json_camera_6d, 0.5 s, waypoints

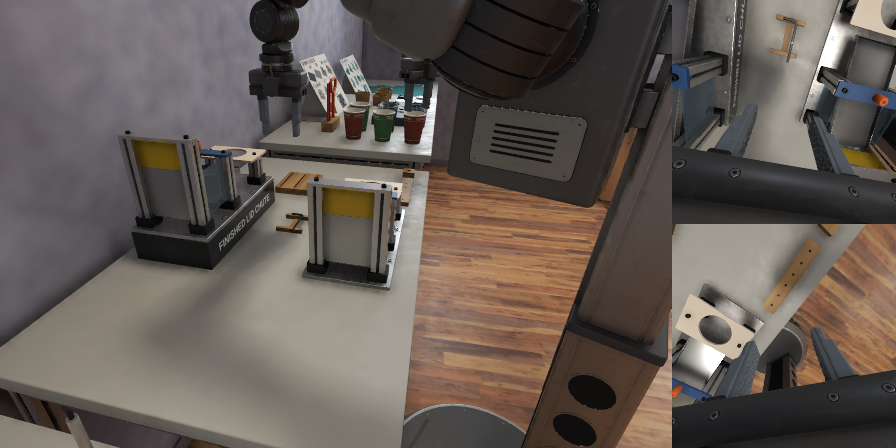R 224 -327 1078, -1 88 47, 81 -27 52, 58. L -119 -205 850, -1 88 47, 97 12 -20, 58. Base. Camera 1301, 1 -88 -47
{"right": {"position": [0.224, -0.327, 1.078], "rotation": [-0.585, -0.386, 0.713, 0.811, -0.271, 0.518], "gripper": 0.058}, "left": {"position": [-0.119, -0.205, 0.850], "rotation": [0.236, -0.457, 0.858, 0.972, 0.119, -0.204], "gripper": 0.058}, "base": [0.000, 0.000, 0.000]}

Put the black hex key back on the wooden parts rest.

{"done": true}
